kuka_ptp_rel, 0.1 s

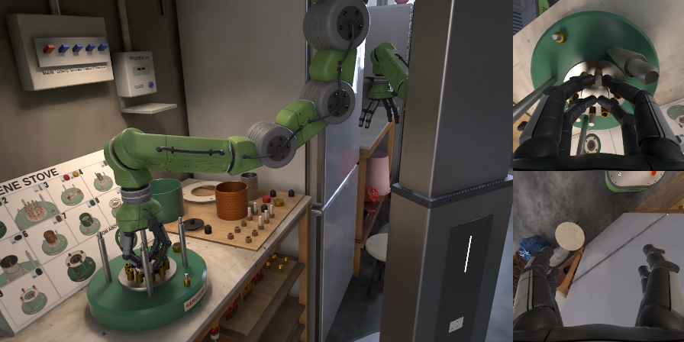R joints 14 -19 80 57 105 165 1, 465 -295 226, 0 0 -100, 0 100 0, 126, tips 18 -74 147, 18 74 147, -18 74 147, -18 -74 147. L joints 89 7 42 53 135 127 -33, 90 674 96, 0 0 -100, -19 98 0, 8, tips 18 11 146, 18 -13 146, -18 -9 146, -18 5 146. Torso joints 767. Base. Camera -660 726 542, 87 -37 -33, -41 -91 -4

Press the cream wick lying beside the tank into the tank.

L: PTP_REL {A1 -0.03, A2 0.06, A3 -0.07, A4 -0.02, A5 0.04, A6 -0.06, A7 0.07}
L: GRIP(16.1)
L: SET_thumb({thumb_x 0.0, thumb_y 2.4, thumb_z 0.8})
L: SET_index({index_x 0.0, index_y -4.3, index_z 0.8})
L: SET_middle({middle_x 0.0, middle_y -3.3, middle_z 0.8})
L: SET_ring({ring_x 0.0, ring_y 7.3, ring_z 0.8})
